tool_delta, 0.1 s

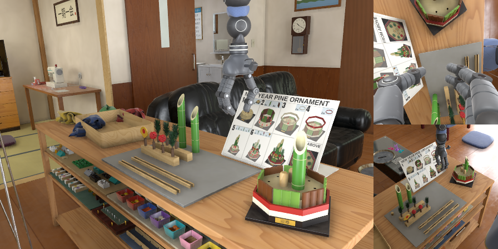R 166 217 1031, 0 100 0, -90 0 -44, 46, tips 0 -35 177, 15 34 178, -15 34 178. Camera 476, -1 25 97, 100 4 0

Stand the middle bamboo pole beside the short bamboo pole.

R437502502501500500499t500500499i500500500m500500500
